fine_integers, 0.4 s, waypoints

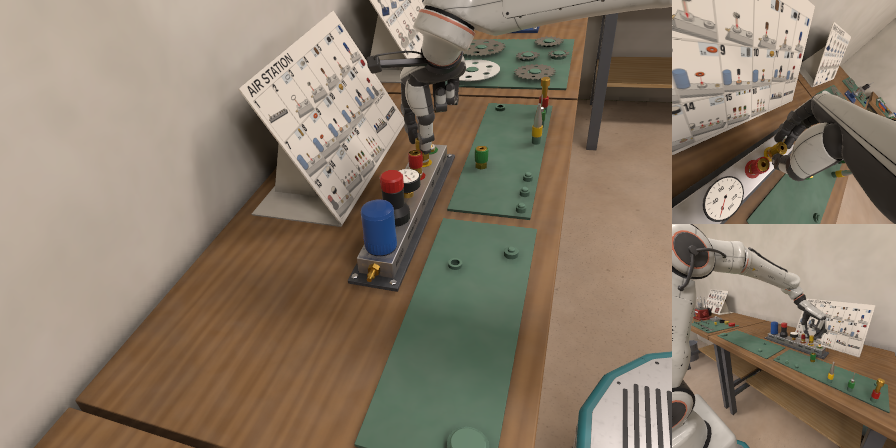R 664 -120 89, 0 0 -100, 46 -89 0, 20, tips 21 45 176, 34 87 178, 9 86 178, -14 60 80, -31 59 72. Base. Camera 396 801 598, 38 -72 -58, -92 -37 -13
66418,-11977,8895,30515,7394,-51,2024,2053,4533,17622,3391,8737,17770,884,8635,17823,-1399,5957,7972,-3102,5911,7239,0,0,0

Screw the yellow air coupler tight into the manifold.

66338,-12064,8939,27377,15335,-132,2703,2153,4232,17622,3391,9137,17770,885,9135,17828,-1399,5856,8172,-3102,5811,7339,-11,-19,1
